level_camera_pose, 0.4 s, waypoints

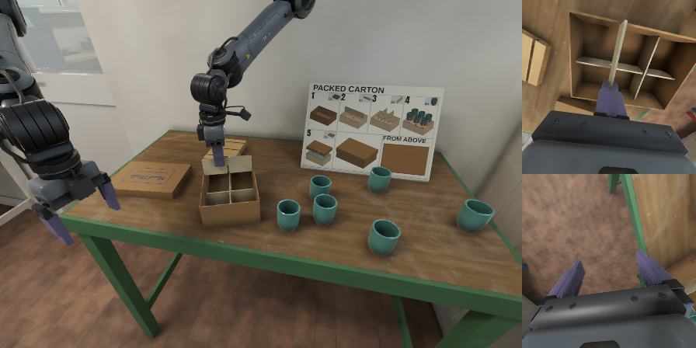R -361 352 355, 0 100 0, 42 0 91, 94. L -131 368 603, 0 100 0, 12 0 -99, 2. Base. Camera 484, -1 57 82, 100 2 0
R410588339500600500542500591094 L467592401500600500512500401002 B500500500

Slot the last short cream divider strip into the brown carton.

L467602401500600500512500401000
